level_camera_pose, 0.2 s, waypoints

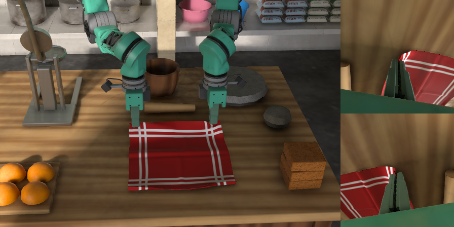R -98 778 1083, 0 100 -6, -7 6 100, 2. L 130 779 1099, 0 100 -6, 7 -6 -100, 2. Base. Camera 807, 0 56 83, 100 0 0
R476695521500600494493506600002 L532695525500600494507494400002 B500500500

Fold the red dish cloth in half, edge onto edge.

R476679509500600494493506600000 L533679514501600494507494400000
